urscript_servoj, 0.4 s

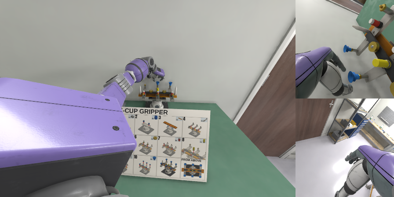R joints 45 110 21 99 103 -91 23, 380 -438 475, 0 0 -100, 98 -18 0, 96, tips 15 -12 123, 21 106 124, 4 106 125, -13 107 122. L joints 88 69 -34 44 72 -53 -63, 545 724 224, 18 56 -81, -96 27 -3, 23, tips 14 -20 124, 15 -74 125, 6 -43 74, -10 -40 66. Torso joints 432. Base. Head 63 32. Camera 127 80 517, 39 76 -52, 89 -45 0
servoj([0.7931, 1.9161, 0.3620, 1.7230, 1.8009, -1.5968, 0.4040]) # right
rq_move(0) # right
set_thumb([0.015, -0.012, 0.123]) # right
set_index([0.021, 0.106, 0.124]) # right
set_middle([0.004, 0.106, 0.125]) # right
set_ring([-0.013, 0.107, 0.122]) # right
servoj([1.5384, 1.1988, -0.5895, 0.7633, 1.2536, -0.9201, -1.1045]) # left
rq_move(193) # left
set_thumb([0.014, -0.020, 0.124]) # left
set_index([0.015, -0.074, 0.125]) # left
set_middle([0.006, -0.043, 0.074]) # left
set_ring([-0.010, -0.040, 0.066]) # left
set_torso([0.432])
set_base([0.000, 0.000, 0.0000])
set_head([1.1007, 0.5503])

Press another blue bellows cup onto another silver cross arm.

servoj([1.5643, 1.1834, -0.5916, 0.7325, 1.2474, -0.9320, -1.1221]) # left
rq_move(205) # left
set_thumb([0.015, -0.025, 0.124]) # left
set_index([0.015, -0.070, 0.125]) # left
set_head([1.0988, 0.5503])
